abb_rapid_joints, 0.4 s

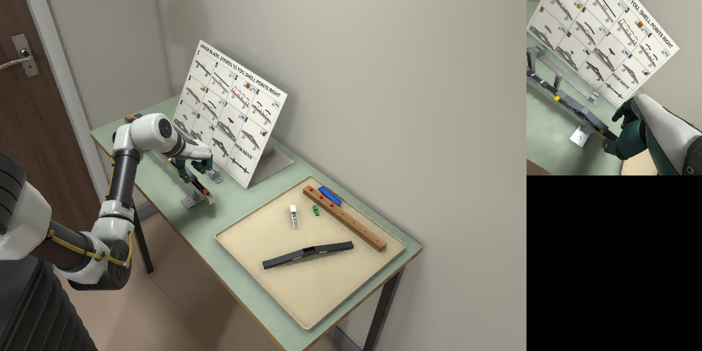R joints 16 8 95 -17 -85 41, 490 -346 118, -4 1 -100, 72 -70 -3, 22, tips 15 21 125, 15 73 125, 6 43 74, -10 40 66, -22 39 59. Torso joints 451. Base. Camera -365 -561 916, 73 3 -68, 4 -100 0
MoveAbsJ [15.5,7.9,94.9,-16.8,-85.2,40.9], vmax, fine, tool0;
g_MoveTo 21.7;
Set_thumb [15.1,21.1,124.7];
Set_index [15.0,72.6,125.3];
Set_middle [6.1,43.0,73.6];
Set_ring [-10.1,39.9,65.9];
Set_little [-21.8,39.2,59.1];
Set_torso [450.7];
Set_base [0.0,0.0,0.0];

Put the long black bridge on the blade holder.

MoveAbsJ [15.0,26.8,97.9,15.8,-92.2,22.3], vmax, fine, tool0;
Set_index [14.8,72.7,125.3];
Set_middle [5.8,43.1,73.4];
Set_ring [-10.4,40.0,66.0];
Set_little [-21.6,39.2,59.1];
